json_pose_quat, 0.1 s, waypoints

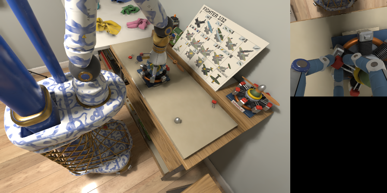R 378 -20 945, 1 -1 -100, 62 78 0, 18, tips 0 -17 146, 15 9 145, -15 9 146. Base. Camera 37 -445 1451, 35 49 -80, 88 -47 10
{"arm": {"position": [0.378, -0.020, 0.945], "rotation": [0.005, 0.329, 0.944, -0.001], "gripper": 0.018, "thumb": [0.000, -0.017, 0.146], "index": [0.015, 0.009, 0.145], "middle": [-0.015, 0.009, 0.146]}, "base": [0.000, 0.000, 0.000]}

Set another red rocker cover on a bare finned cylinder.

{"arm": {"position": [0.375, -0.019, 0.943], "rotation": [0.001, 0.326, 0.945, 0.000], "gripper": 0.004, "thumb": [0.000, -0.013, 0.144], "index": [0.011, 0.006, 0.143], "middle": [-0.009, 0.004, 0.143]}}
